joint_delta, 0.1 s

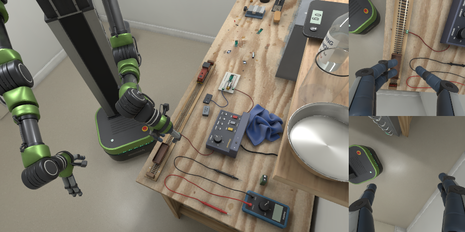R joints -6 62 15 15 -115 22, 687 -134 916, 0 0 -100, 97 -26 0, 126, tips 0 -75 146, 12 74 147, -12 74 147. L joints -5 36 76 -37 -86 -133, 707 244 983, -1 11 -99, 65 76 8, 37, tips 0 27 145, 12 -27 146, -12 -27 146. Torso joints 651. Camera 1125 213 1741, -55 10 -83, 33 94 -11

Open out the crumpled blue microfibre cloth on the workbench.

R500499501500500500500 L555501545505467506496t500499500i500501500m500501500
